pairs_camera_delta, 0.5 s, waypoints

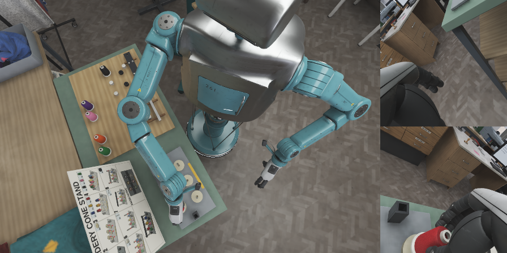R -45 355 760, 3 30 95, -9 95 -30, 30, tips 15 23 125, 21 67 126, 4 68 126. L 357 236 904, 3 31 95, 41 -87 27, 96, tips 15 12 123, 21 -106 124, 4 -106 125. Base. Camera 928, -3 -31 -95

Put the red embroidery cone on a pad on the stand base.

R: position x=+1 y=+8 z=+24 rotation rx=+0.2 ry=-0.1 rz=+0.2 grip=-15 thumb thumb_x=+1 thumb_y=+10 thumb_z=-2 index index_x=+0 index_y=-6 index_z=-1 middle middle_x=+0 middle_y=-4 middle_z=-1 | L: position x=+0 y=+0 z=+0 | base forward=+0 left=+0 turn_left=+0.0
